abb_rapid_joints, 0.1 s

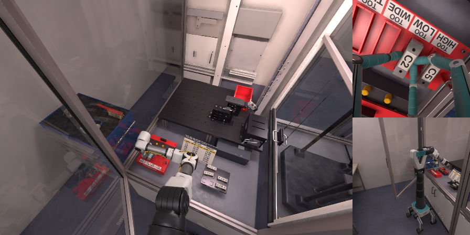R joints -18 48 18 97 49 -91 7, 316 -632 101, 0 -1 -100, 97 -23 0, 16, tips 0 -24 199, 5 8 197, -5 8 197. Torso joints 490. Base. Head -80 49. Camera -13 -91 1293, 11 -64 -76, -99 -17 0
MoveAbsJ [-17.6,47.5,18.4,97.4,49.0,-90.9,6.9], vmax, fine, tool0;
g_MoveTo 16.0;
Set_thumb [0.0,-23.6,198.5];
Set_index [5.4,8.3,196.7];
Set_middle [-5.2,8.3,196.8];
Set_torso [490.4];
Set_base [0.0,0.0,0.0];
Set_head [-80.2,48.8];

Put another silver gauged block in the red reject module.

MoveAbsJ [-18.4,48.1,20.1,99.5,49.9,-92.9,7.5], vmax, fine, tool0;
g_MoveTo 17.1;
Set_thumb [0.0,-24.5,198.5];
Set_index [7.4,8.3,196.7];
Set_middle [-6.7,8.3,196.8];
Set_head [-80.0,48.8];
